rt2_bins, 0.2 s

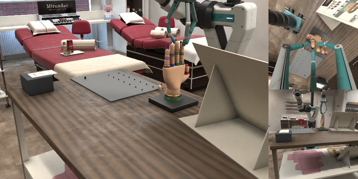R 393 41 1100, 2 -2 -100, 100 -4 2, 32, tips 0 -22 199, 19 10 199, -19 11 199. Base. Camera 1196 757 1285, -59 -74 -33, -78 63 -2

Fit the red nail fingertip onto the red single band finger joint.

0 128 127 141 128 128 126 209 128 128 128 128 128 128 128 128 128 128 128 128
